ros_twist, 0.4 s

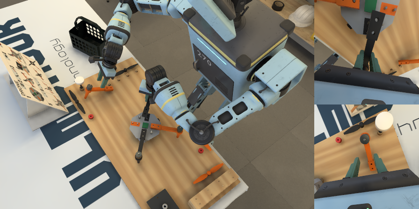R 492 -346 860, 40 -5 -91, -18 -98 -3, 42. L 356 -111 877, 3 -10 -100, 63 -77 9, 17. Base. Camera 815 453 1946, -37 -41 -83, -81 59 7

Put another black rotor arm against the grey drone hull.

right_twist: {linear: {x: 0.012, y: -0.008, z: -0.030}, angular: {x: -0.02, y: -0.01, z: -0.01}}
right_gripper: {position: 0.042}
left_twist: {linear: {x: -0.012, y: -0.009, z: -0.062}, angular: {x: 0.18, y: 0.08, z: 0.19}}
left_gripper: {position: 0.000}
cmd_vel: {linear: {x: 0.000, y: 0.000}, angular: {z: 0.000}}
